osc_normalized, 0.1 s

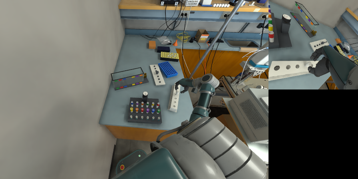R 338 -565 123, 3 1 -100, 98 18 3, 28, tips 15 26 124, 23 68 126, 6 68 125, -10 40 66, -21 39 59. Base. Head -29 54. Camera 116 -41 742, 52 -28 -81, -48 -88 0

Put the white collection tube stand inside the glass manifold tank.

[0.005, -0.004, -0.046, 0.000, 0.000, 0.000, 0.41, 0.000, 0.000, 0.000, 0.000, 0.000, 0.000, 0.000, 0.000, 0.000, 0.000, 0.000, 0.000, 0.000, 0.000, 0.000, 0.000, 0.000, 0.000, 0.000, 0.000]
